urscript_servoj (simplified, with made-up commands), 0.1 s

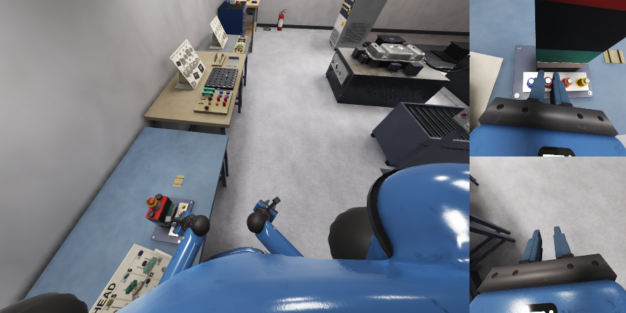R joints -28 -29 119 -45 -83 -96, 328 -260 859, 43 -56 -71, -79 -61 0, 26. L joints -36 -19 112 -45 -95 -89, 356 210 858, 37 60 -71, 85 -53 0, 16. Torso joints 729. Base. Camera 102 -18 1646, 58 -14 -80, -24 -97 0
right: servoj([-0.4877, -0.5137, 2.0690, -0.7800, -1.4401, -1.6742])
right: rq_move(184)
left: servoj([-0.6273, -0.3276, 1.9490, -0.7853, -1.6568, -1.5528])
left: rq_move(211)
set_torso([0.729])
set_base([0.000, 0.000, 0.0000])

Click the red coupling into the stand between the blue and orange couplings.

right: servoj([-0.4893, -0.5144, 2.0696, -0.7805, -1.4411, -1.6727])
left: servoj([-0.6019, -0.3068, 1.9196, -0.7863, -1.6292, -1.5640])
left: rq_move(255)
set_base([0.000, 0.000, -0.0003])
